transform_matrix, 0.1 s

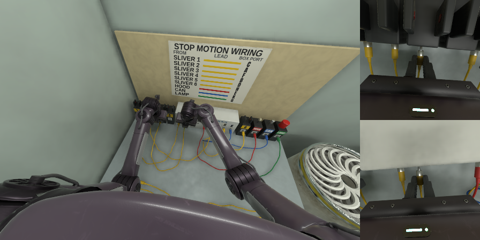R 564 59 68, 27 9 -96, -2 -99 -10, 13. L 569 220 68, 26 -2 -96, -3 -100 1, 13. Base. Head 10 52. Camera 130 14 680, 60 11 -79, 17 -98 0
right matrix: 0.964 -0.019 0.266 0.564 -0.045 -0.995 0.092 0.059 0.263 -0.101 -0.960 0.068; gripper: 0.013
left matrix: 0.964 -0.025 0.263 0.569 -0.022 -1.000 -0.016 0.220 0.264 0.009 -0.965 0.068; gripper: 0.013
base: 0.000 0.000 0.000
head: 0.175 0.906

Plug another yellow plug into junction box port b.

right matrix: 0.964 -0.018 0.266 0.564 -0.044 -0.995 0.093 0.058 0.263 -0.102 -0.959 0.068; gripper: 0.000
left matrix: 0.965 -0.025 0.262 0.571 -0.022 -1.000 -0.016 0.220 0.263 0.009 -0.965 0.068; gripper: 0.000
